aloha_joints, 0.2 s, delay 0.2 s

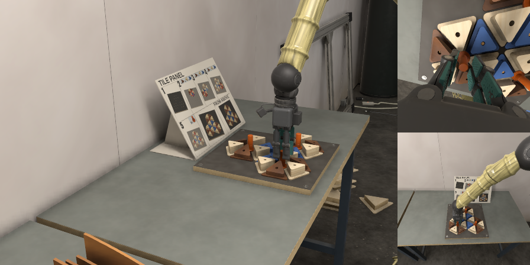R joints 136 0 23 111 -31 -31 72, 665 -32 76, -1 0 -100, -46 -89 0, 30. Torso joints 663. Base. Camera 946 1245 625, -2 -94 -35, -100 3 -3
[2.375, 0.006, 0.396, 1.940, -0.545, -0.549, 1.248, 0.26, 0.663, 0.000, 0.000, 0.000]

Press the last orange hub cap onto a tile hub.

[2.469, 0.057, 0.439, 1.943, -0.517, -0.660, 1.227, 0.62, 0.662, 0.000, 0.000, 0.000]
